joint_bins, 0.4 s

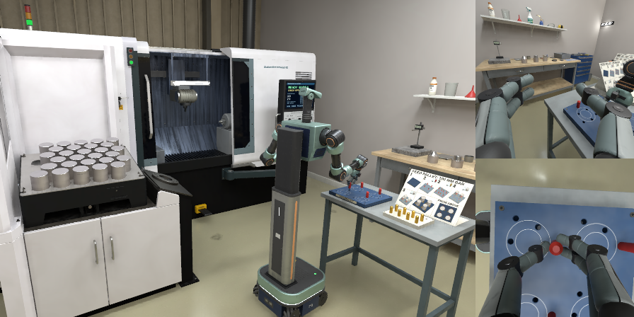R joints 22 -10 83 12 -101 6, 540 -84 94, 4 37 -93, 100 -1 4, 11, tips 0 -15 145, 12 11 146, -12 15 146. L joints -8 31 118 88 -27 37, 558 203 328, 80 -59 0, -59 -80 -1, 66, tips 0 42 145, 12 -41 147, -12 -41 147. Torso joints 810. Base. Camera -1686 -1492 926, 59 77 -25, 80 -60 2

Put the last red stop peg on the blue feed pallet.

126 127 124 126 135 127 0 128 128 128 128 128 128 128 128 128 128 128 128 128 128 128 135 128 128 128 128 128 128 128 128 128 128 128 128 128
